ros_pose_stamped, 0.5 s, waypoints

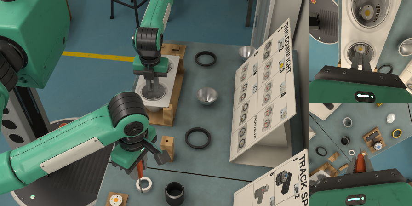R 551 -470 1063, 0 0 -100, -39 -92 0, 25. L 490 -39 903, 0 0 -100, 100 0 0, 11. Base. Camera 738 -957 1868, -18 65 -74, 98 19 -6
right_pose: {position: {x: 0.5509, y: -0.4704, z: 1.0630}, orientation: {x: -0.980, y: 0.201, z: 0.001, w: 0.002}}
right_gripper: {position: 0.0247}
left_pose: {position: {x: 0.4897, y: -0.0393, z: 0.9026}, orientation: {x: 0.708, y: 0.707, z: -0.001, w: 0.002}}
left_gripper: {position: 0.0108}
base: {forward: 0.0000, left: 0.0000, turn_left: 0.000}

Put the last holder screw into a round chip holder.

right_pose: {position: {x: 0.5507, y: -0.4714, z: 1.0625}, orientation: {x: -0.980, y: 0.200, z: 0.002, w: 0.000}}
right_gripper: {position: 0.0000}
left_pose: {position: {x: 0.4739, y: -0.1139, z: 0.9316}, orientation: {x: 0.708, y: 0.706, z: -0.001, w: 0.002}}
base: {forward: 0.0002, left: 0.0003, turn_left: -0.001}
